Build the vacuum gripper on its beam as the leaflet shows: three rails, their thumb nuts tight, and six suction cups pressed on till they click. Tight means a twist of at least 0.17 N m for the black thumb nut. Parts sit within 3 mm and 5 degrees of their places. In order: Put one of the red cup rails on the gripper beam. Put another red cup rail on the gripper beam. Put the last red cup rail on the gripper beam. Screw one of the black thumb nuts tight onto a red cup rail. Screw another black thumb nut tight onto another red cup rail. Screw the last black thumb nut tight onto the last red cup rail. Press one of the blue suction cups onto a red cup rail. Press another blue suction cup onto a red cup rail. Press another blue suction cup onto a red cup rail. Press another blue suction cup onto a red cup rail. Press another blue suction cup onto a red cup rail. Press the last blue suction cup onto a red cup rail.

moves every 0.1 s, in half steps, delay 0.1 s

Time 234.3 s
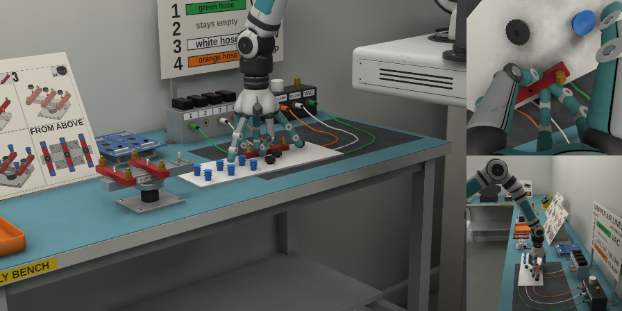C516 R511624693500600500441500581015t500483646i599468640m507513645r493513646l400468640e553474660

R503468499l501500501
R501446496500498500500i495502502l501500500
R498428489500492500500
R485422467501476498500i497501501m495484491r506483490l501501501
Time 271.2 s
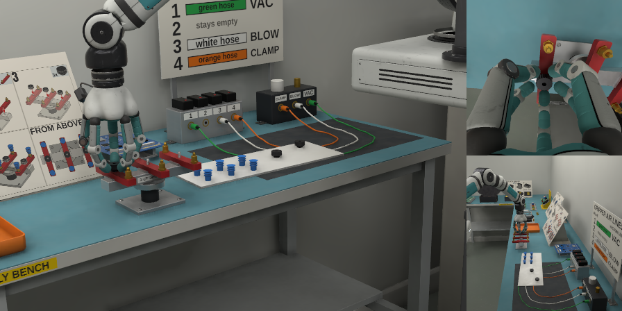C516 R441604604500600501598500481031t500477646i522492647m514519647r486519646l477493646e529488609

hold
hold
R503500499
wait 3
R504496501499506502500t500503500i496502499m498497500r502498500l503501500
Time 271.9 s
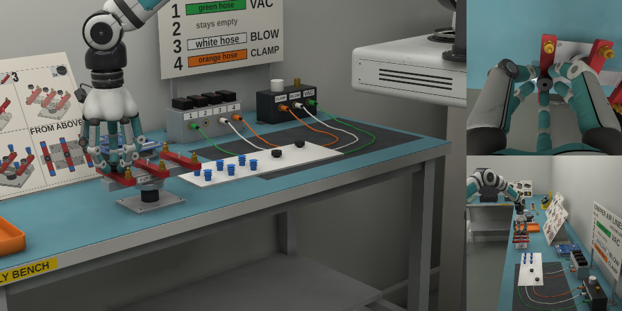C516 R441604604500600501598500481031t500477646i522492647m514519647r486519646l477493646e529488609

R504496501499512502500t500504500i494502499m497496500r502496500l504501500
R503498499500524500500t500504500r503496500l504501500
R503498499500538500500t500504500i495502500m497496500r503496500l504501500
R503498499500554500500t500504500i501500500r503496500l504501500
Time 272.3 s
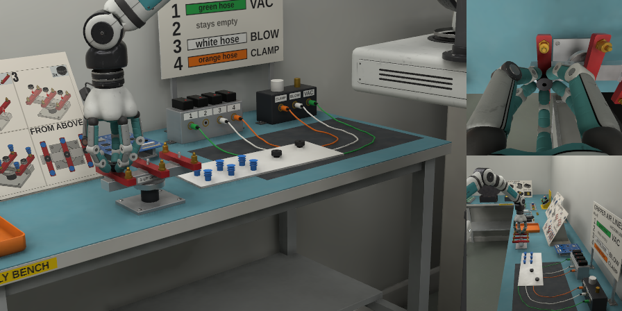C516 R441604604500600500594500467023t500481646i518494647m512516647r488516647l481494646e529488609

R504498500500568500500t500499500i501500500m499500499r500499500l505502500
R504498500500584500500t500503498i494502497m495495496r503495497l505501497
R502498501500596500500t500507496i488504494m492491494r505492494l509503494
R502498501500600500500t500510495i484506492m491488493r508489493l513503492
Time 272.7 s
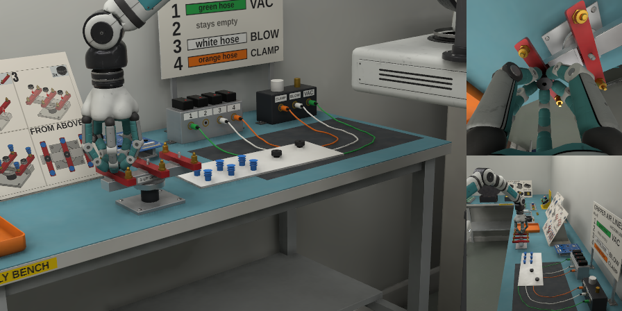C516 R441604604500600500562500421021t500481646i518493647m511515647r490515646l483495647e529488609

R504496501499602502500m492488493
R504496500499602502500
R503496499500602500500r507489493l513502493
R503496499500602500500i487506492
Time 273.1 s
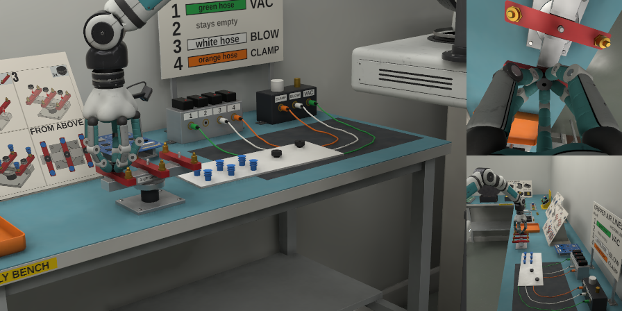C516 R441604604500600500488500401019t500482646i517493647m510514646r490514646l483495646e529488609

R503496499500602500500
R503496499500602500500
R503496499500602500500
R504496500500600500500
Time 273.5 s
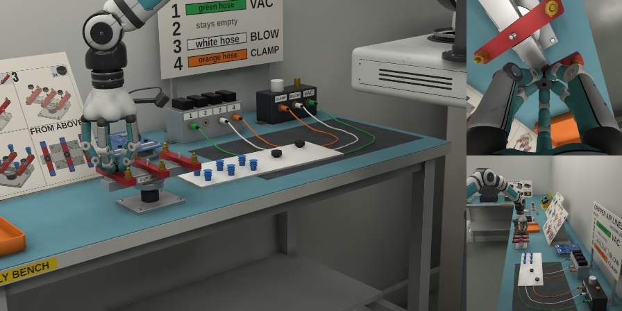C516 R441604604500600500421500438019t500482646i517493646m510514646r490514646l483494646e529488609

R504496500501600503500i487507492m494489493
R503496499501602503500
R503496499500602500500
R502496501498602499500
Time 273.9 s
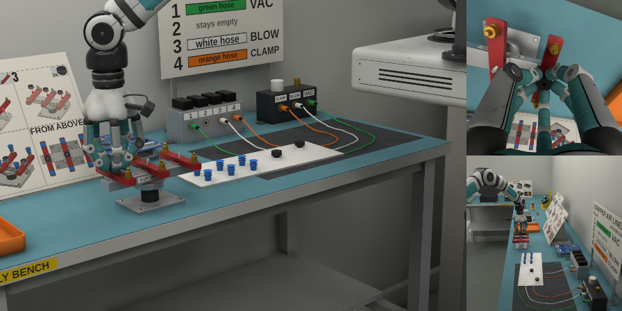C516 R441604604500600501401500511019t500482646i517494646m510514646r490514646l483494646e529488609

R503496499499602502500
R503496499499602502500m495488494
R503496499500602500500
R503496499500602500500
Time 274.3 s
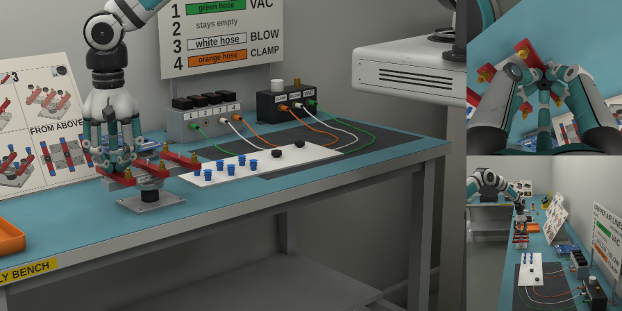C516 R441604604500600500438500578019t500482646i517494646m510514646r490514646l483494646e529488609

R503496499500602500500
R503496499499602502500
R503496499499602502500
R503496499500602500500
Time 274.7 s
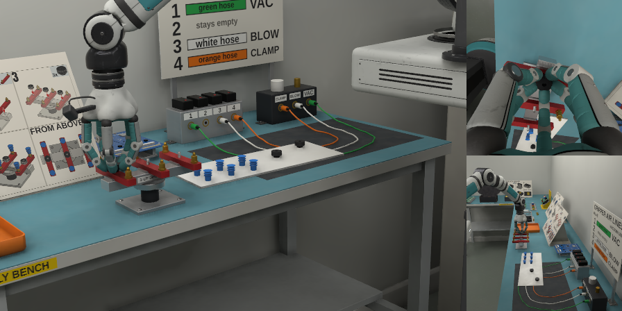C516 R441604604500600500511500599019t500482646i517494646m511514647r490514646l483494646e529488609

R503496499500602500500
R503496499502602501500
R503496499500598500500l513501493
R502496501499580502500
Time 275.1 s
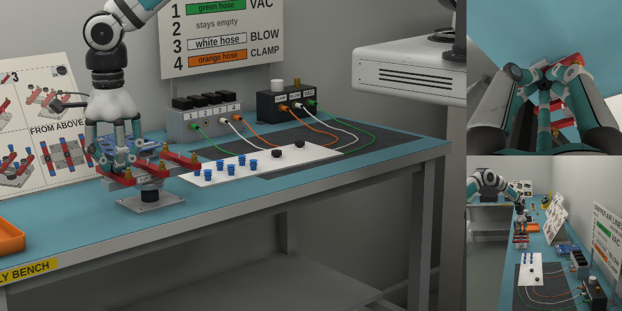C516 R441604604500600501578499562019t500482646i517494646m511514647r490514646l483495646e529488609

R502496501499560502500
R502496501500532500500
R502496501500510500500t500507496i488506494m496489494r505491495l511502494
Rt500508496i487506493m495488494r506490494l512503494
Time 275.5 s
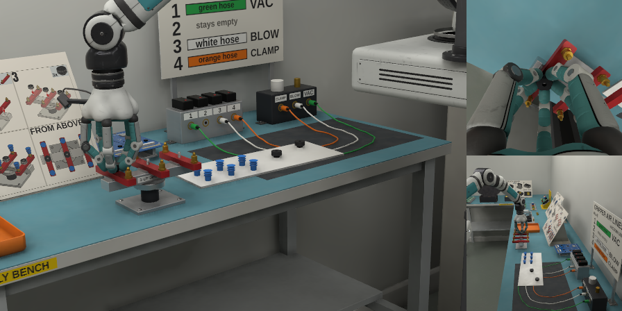C516 R441604604500600500595500530019t500482646i517494646m511514647r490514646l483494646e529488609

Ri486506492m495487493r506489493l513503493
Rt500507497i489505494m496490495r505492495l510502495
R503496499500496500500t500502499i496502498m499497498r502497498l503501498
R503496499500490500500t500499500i501500500m500501500r500501500l499500500
R502498501500482500500
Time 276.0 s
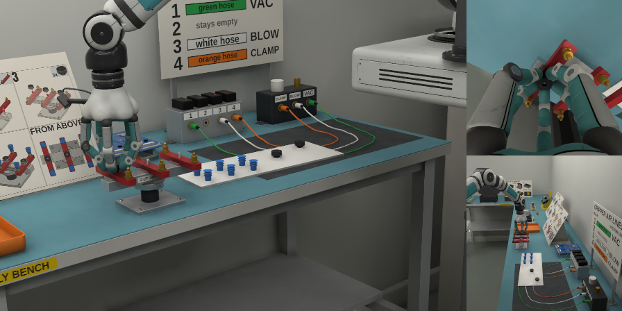C516 R441604604500600500595500532021t500482646i518494647m511515647r489515646l483494646e529488609

R502498501500474500500t500499500i501499500m501500500r500501500
R504498500500456500500t500499500l499499500
R504498500500438500500t500497500i503499500m503501500r499502500l497499500
R504498501500418500500m502502499r498502499
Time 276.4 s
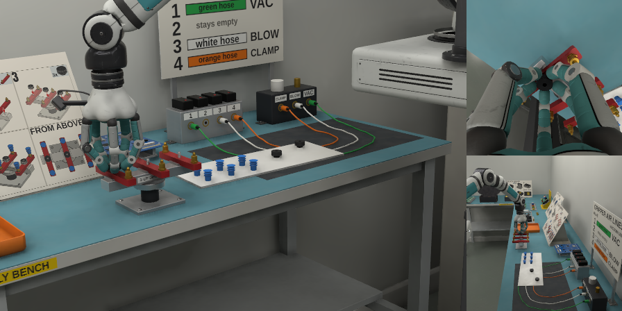C516 R441604604500600500583500556024t500480646i519493647m512516647r488517647l481493646e529488609

R504498501500404500500l498499500
R504498500500398500500i502500500m501502500r499501500l499500500
R503496499500396500500t500499500l499500500
R503496499500396500500
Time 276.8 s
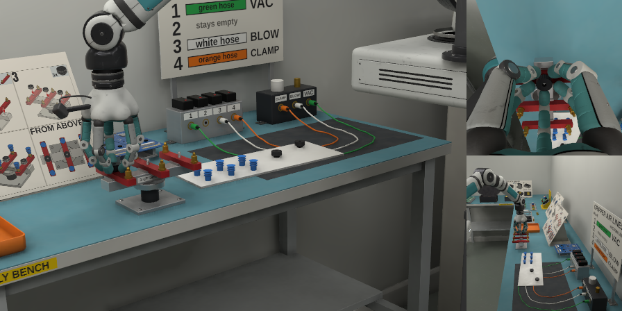C516 R441604604500600501523499597029t500478646i522493647m514518647r487518646l479492646e529488609

R504498501500396500500
R504498501500396500500
R502496501500398500500t500499500
R503496499500398500500
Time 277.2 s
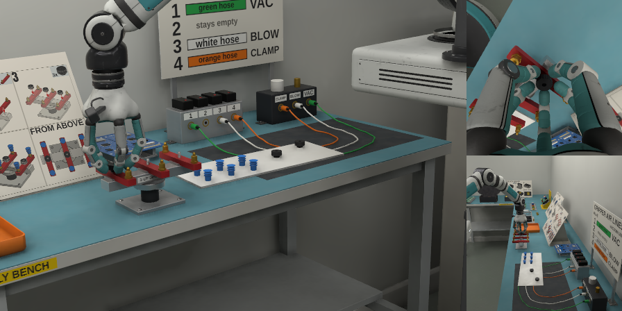C516 R441604604500600501446499584030t500477646i522493647m514519647r487519646l478492646e529488609

R503498499500396500500
R504498500500396500500
R504498501500396500500
R502496501500396500500
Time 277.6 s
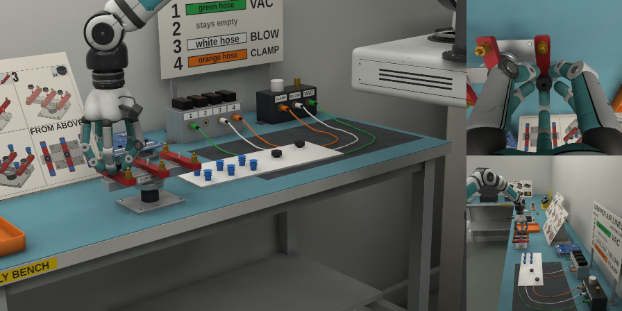C516 R441604604500600500402499521030t500476646i522493647m514519647r487519646l478492646e529488609

R503496499501398498500
R503498499501398498500
R504498500500396500500
R504498501500396500500
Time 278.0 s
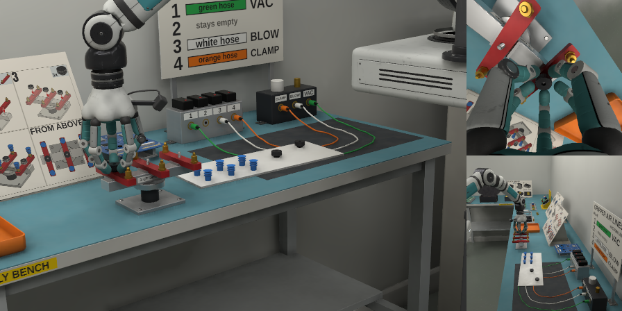C516 R441604604500600500417500445030t500476646i522493647m514519647r487519646l478492646e529488609

R504496501500396500500
R503498499500396500500
R503498499500398500500
R504498500500398500500
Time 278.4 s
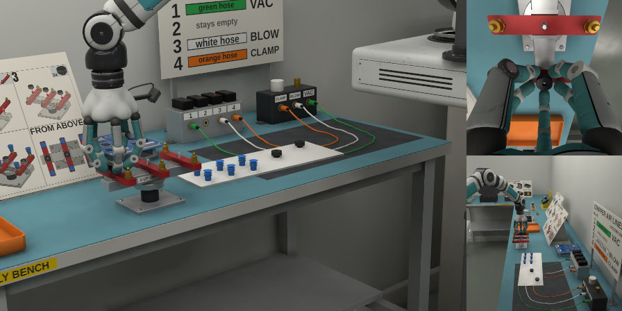C516 R441604604500600500482500402030t500476646i522493647m514519647r487519646l478492646e529488609

R504496501500396500500
R504496501500396500500
R503498499500396500500
R503498499500396500500
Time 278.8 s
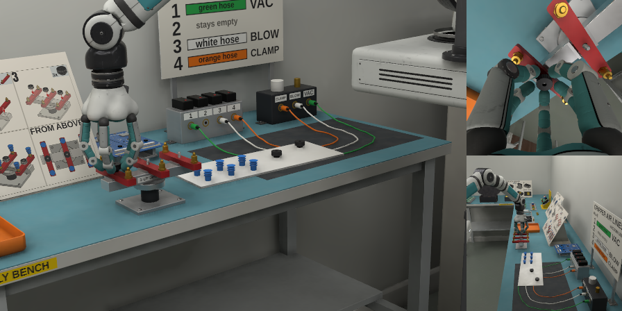C516 R441604604500600500558500418030t500476646i522493647m514519647r487519646l478492646e529488609

R504498500500400500500
R504496501500418500500
R502496501499440502500
R503498499499468502500
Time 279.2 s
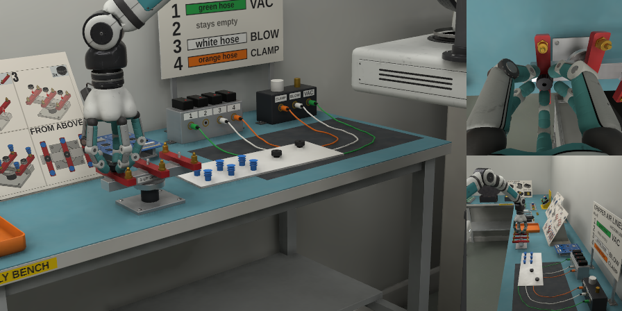C516 R441604604500600500596500473030t500476646i522493647m514519647r487519646l478492646e529488609

R504498500
hold
hold
R502498501500506500500t500503500i496501500m497497500r502497500l503501500
R502498501500514500500t500504500i495502500m497496500r503496500l504502500
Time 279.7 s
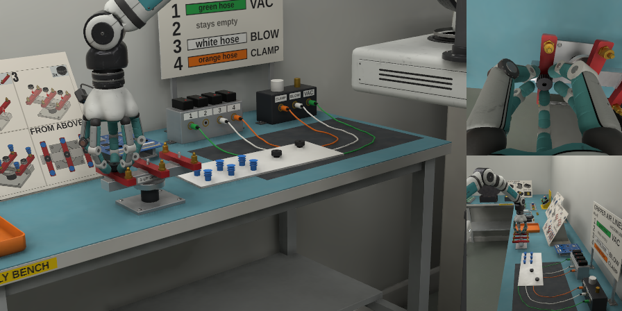C516 R441604604500600500598500482030t500476646i522493647m514519647r487519646l478492646e529488609

R504496500500526500500t500504500i495502500m496496500r503496500l504502500
R504496500500538500500t500504500i494502499m497495499r503496500l504502500
R503498499500552500500t500504501i499500500m496495500r500500499l505502500
R503498499500568500500t500501499i496501498m498497498r502497498l503501498
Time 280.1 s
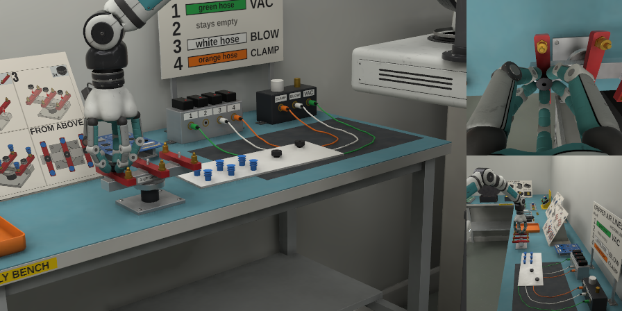C516 R441604604500600500593500463022t500481646i518494647m511515647r489516647l481494647e529488609

R503498499500584500500t500504497i491503495m494493495r505492495l508502495
R503498499500596500500t500508495i485506492m490489491r508488493l512503493
R502498501499600502500t500509495i485506492m490489492r508488493l513503493
R502496501501602503500
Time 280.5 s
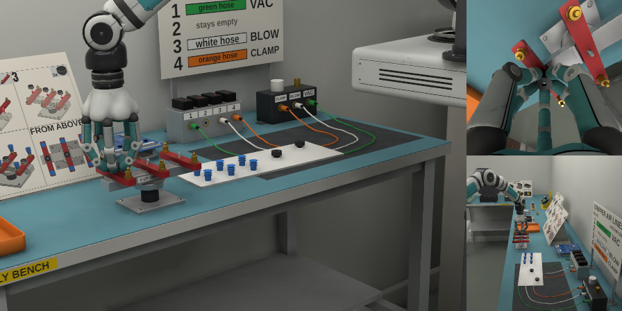C516 R441604604500600500554500416020t500481646i517494647m511514647r490515646l483495646e529488609

R502496501500602500500r507489493
R502496501500602500500i486505492
R502496501500602500500
R503496499500602500500
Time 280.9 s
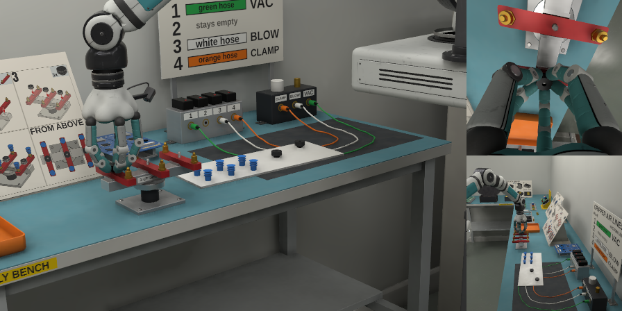C516 R441604604500600500479500402019t500482646i517494647m511514647r490514646l483495646e529488609

R504496500499602502500
R504496500499602502500
R502496501500602500500
R502496501500602500500
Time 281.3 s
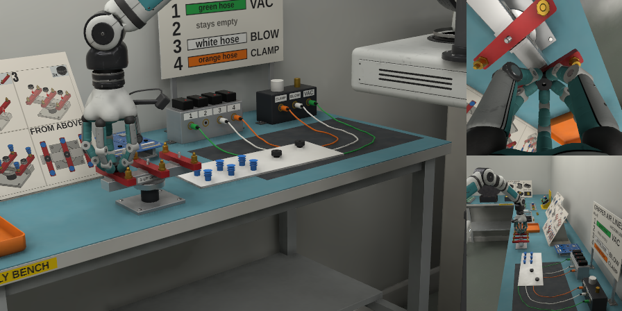C516 R441604604500600500416500446019t500482646i517494647m510514647r490514646l483494646e529488609

R503496499500602500500
R504496500500602500500
R504496500500602500500
R503496499500602500500
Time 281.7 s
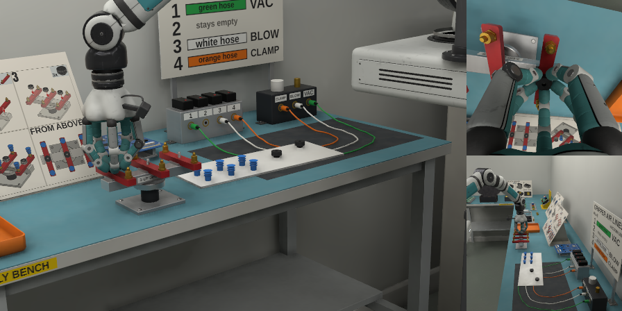C516 R441604604500600500402500521019t500482646i517495647m510514647r490514646l483494646e529488609

R503496499500602500500
R504496500499602502500
R504496500499602502500
R503496499500602500500
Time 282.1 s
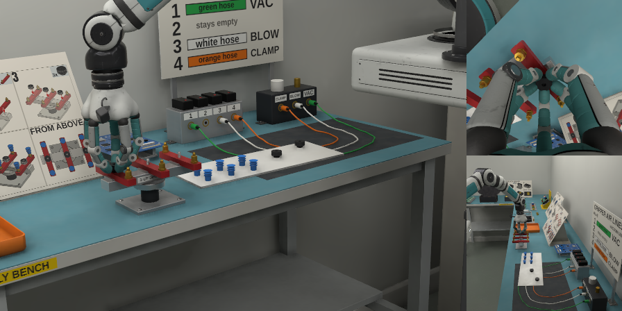C516 R441604604500600500446500584019t500482646i517495647m510514647r490514646l483494646e529488609

R503496499500602500500
R503496499500602500500
R503496499500602500500
R503496499502602501500
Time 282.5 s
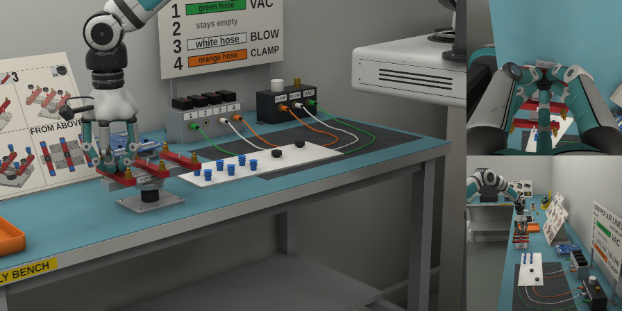C516 R441604604500600500521500598019t500482646i517495647m510514647r490514646l483494646e529488609

R503496499501602503500
R503496499499598502500
R503496499500580500500
R503496499500560500500
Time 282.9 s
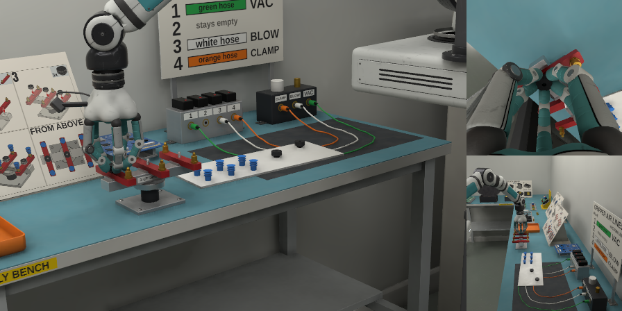C516 R441604604500600500584500555019t500482646i517495647m510514647r490514646l483494646e529488609

R503496499499532502500
R503496499499510502500i486503492r508490494
hold
hold
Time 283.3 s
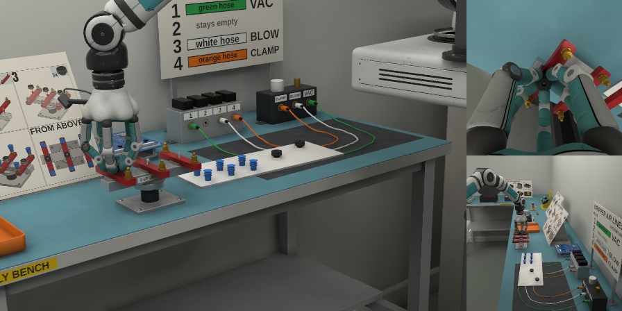C516 R441604604500600500596500529019t500482646i517495647m510514647r490515646l483494646e529488609

R503496499500494500500t500504498i493502497m495495497r504495497l507502497
R503496499500490500500t500499500i500501500m499500500r500499500l501500500
R503496499500482500500i501500500m500501500r499500500l499500500
R503498499500472500500r500501500
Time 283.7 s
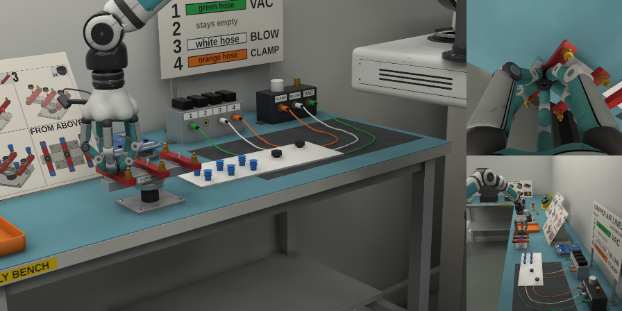C516 R441604604500600500595500532021t500481646i518495647m511515647r489515647l483494647e529488609

R502498501500456500500t500499500i500499499m501500499r500501499l499500499
R502498501500438500500i500499499r500501499l499500500
R504498501500418500500t500497500i502499499m502501499r498502499l497499500
R504498501500404500500t500499500i502499500m502501499
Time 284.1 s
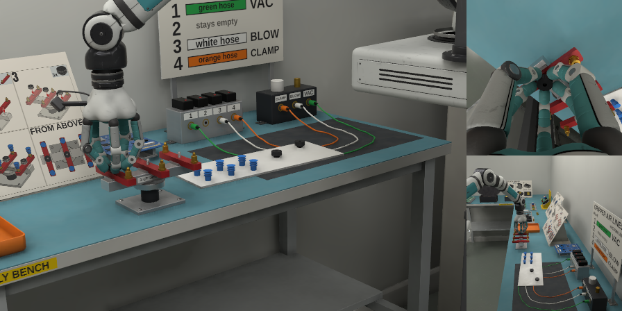C516 R441604604500600500583500556024t500480646i519494647m511517647r488516647l482494646e529488609

R504498501500398500500m501501500r499502500
R504498500500396500500t500499500i502499500m501502500l498500500
R504496500500396500500
R503496499500396500500l499500500
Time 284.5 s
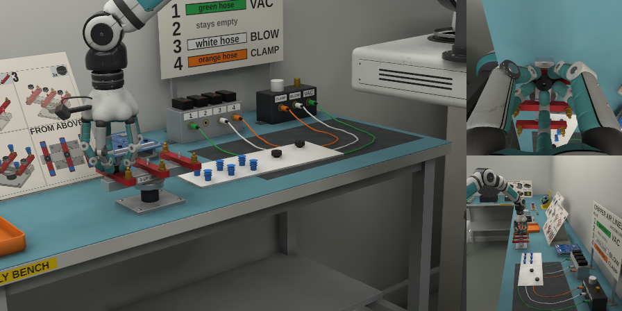C516 R441604604500600501514499599028t500479646i521493646m513518646r487518646l479493646e529488609

R502498501500396500500t500499500
R502498501500396500500
R504498501500396500500t500499500
R504496500500396500500t500499500
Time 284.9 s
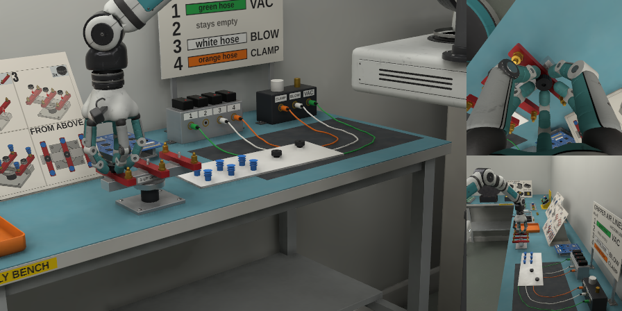C516 R441604604500600501438499579030t500477646i522493646m514519646r487519646l478493646e529488609

R503496499500398500500t500500501
R503496499500398500500t500500501r499500501
R502498501501396498500
R502498501500396500500
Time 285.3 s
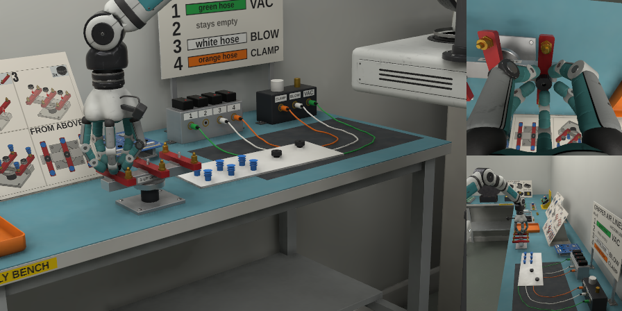C516 R441604604500600500401500511030t500477647i522493646m514519646r487519646l478493646e529488609

R504498500500396500500
R504496500500396500500
R503496499500396500500
R502498501500396500500
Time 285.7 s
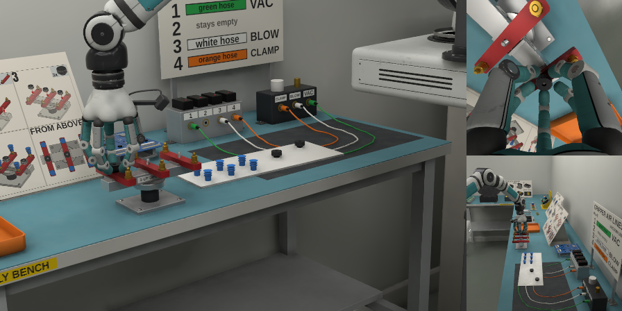C516 R441604604500600500423500436030t500477647i522493646m514519646r486519647l478493646e529488609

R504498501500398500500
R504498500500398500500
R504498500500396500500
R503498499500396500500
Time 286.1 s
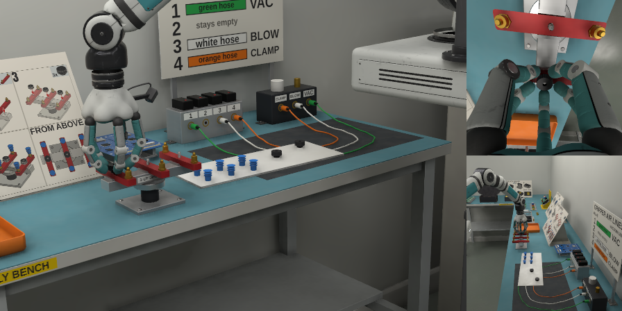C516 R441604604500600500492500400030t500477647i522493646m514519646r486519647l478493646e529488609

R502496501502396501500
R504496500502400501500
R504498500500418500500
R502498501500440500500
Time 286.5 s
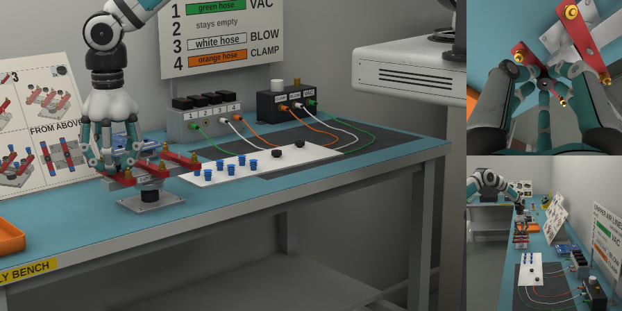C516 R441604604500600501565500424030t500477647i522493646m514519646r486519647l478493646e529488609

R502498501500468500500
hold
hold
R504496500500506500500t500502500i499500500m499499500r502498500l501500500
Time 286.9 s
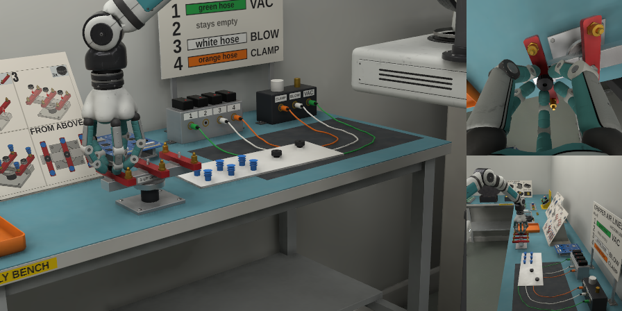C516 R441604604500600501584500445030t500477647i522493646m514519646r486519647l478493646e529488609

R504496500499514502500t500505500i496501500m498496500r504495500l504501500
R504498501499526502500t500505499
R502498501500538500500t500505500i496502500m497496500r504495499l505501500
R503496499500552500500t500501500i496502500m497496500r501499499l505501500
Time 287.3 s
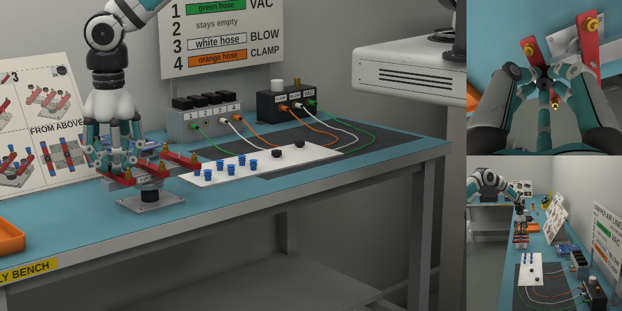C516 R441604604500600500577500436023t500480647i520493646m512516646r489516647l481494647e529488609

R503498499500568500500i500501500m499500500l505502500
R502498501500584500500t500503498i497501498m498498498r502495497l502501498
R504498501500594500500t500507497i492503496m495494496r505491496l507502496
R504498500500598500500t500510495i487504493m491489493r508488493l512503493
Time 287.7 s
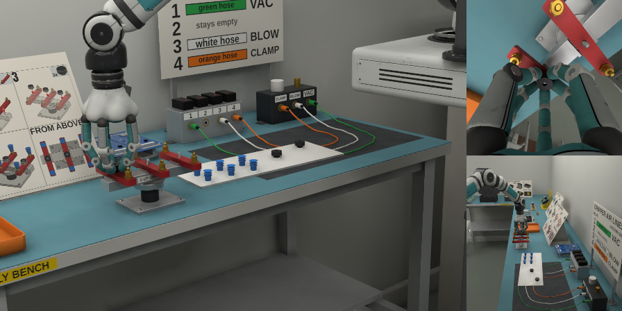C516 R441604604500600500536500407022t500481647i519494647m512515647r490516647l483495647e529488609

R504496500500598500500t500511495i486505492m490488492r509487492l513504493
R504496500499598502500
R504496500499600502500i487504493r510489493
R503496499500600500500
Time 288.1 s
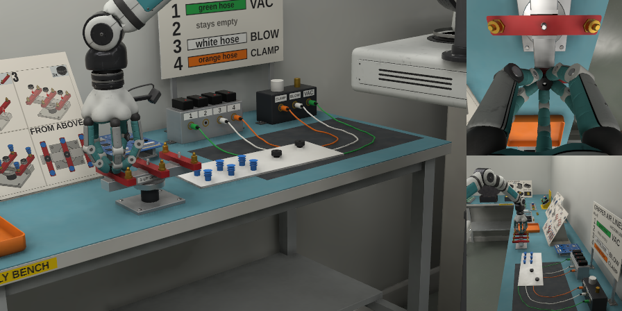C516 R441604604500600500462500407019t500482647i517494646m511514646r490514647l484495646e529488609

R503496499500600500500r510489492l513503493
R503496499500600500500
R503496499500600500500
R503496499500598500500
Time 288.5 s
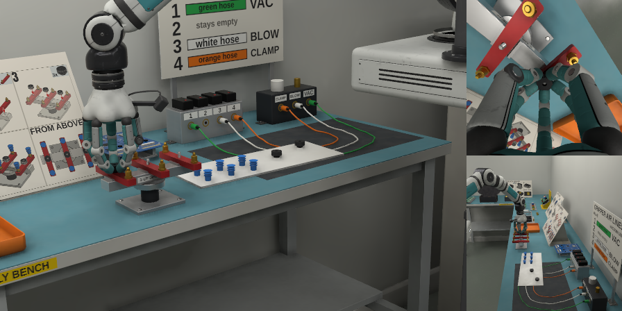C516 R441604604500600500408500460019t500482647i517494646m511514646r490514647l484495646e529488609

R503496499499598502500
R503496499499600502500
R503496499499600502500
R503496499500600500500
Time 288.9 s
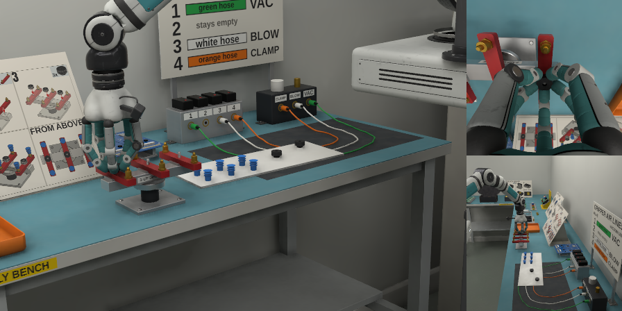C516 R441604604500600500406500534019t500482647i517494646m511514646r490514647l484495646e529488609

R503496499500600500500m491490493r510490493
R503496499499598502500
R503496499499598502500
R501496498499600502500
